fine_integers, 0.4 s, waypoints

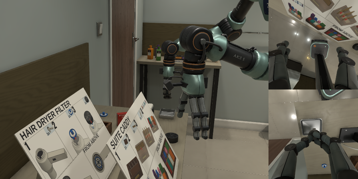R 353 -483 127, 0 1 -100, 42 91 1, 0, tips 0 -9 146, 12 7 146, -12 9 147. L 516 169 252, 0 0 -100, 0 -100 0, 126, tips 0 75 145, 12 -74 147, -12 -74 147. Base. Camera 842 884 581, -21 -93 -29, -98 22 2
35290,-48315,12664,-6812,-30634,-102,24,0,-914,14561,1152,725,14638,-1151,915,14677,51601,16924,25234,-31401,-1,26,12610,0,7513,14545,1151,-7408,14653,-1152,-7408,14653,0,0,0

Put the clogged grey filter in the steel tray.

34740,-49005,7304,-6787,-30682,101,0,0,-440,14382,1152,384,14507,-1152,511,14563,51640,16987,25208,-31412,-1,16,12610,0,7516,14543,1151,-7410,14652,-1152,-7410,14652,-20,15,1
